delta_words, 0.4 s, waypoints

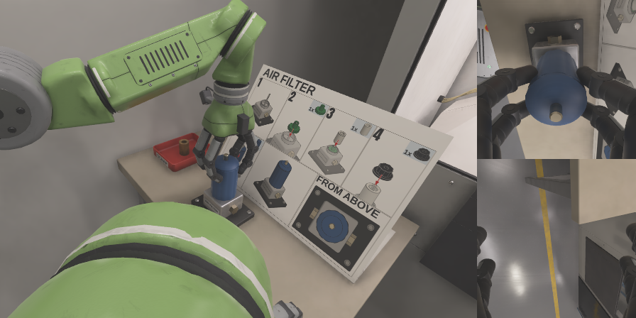R 48 340 90, 27 94 21, 73 -34 59, 126, tips 18 -74 147, 18 74 147, -18 74 147, -18 -74 147. L 1 335 438, -1 100 0, 81 1 59, 35, tips 19 25 145, 18 -25 145, -18 -26 146, -18 26 146. Base. Camera 1338, 5 58 81, 100 -8 0

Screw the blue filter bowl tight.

R right 0t500500500i500500500m500500500r500500500 L away 1 cw 46 close 15t499479492i500531488m500532486r500468487 B500500500
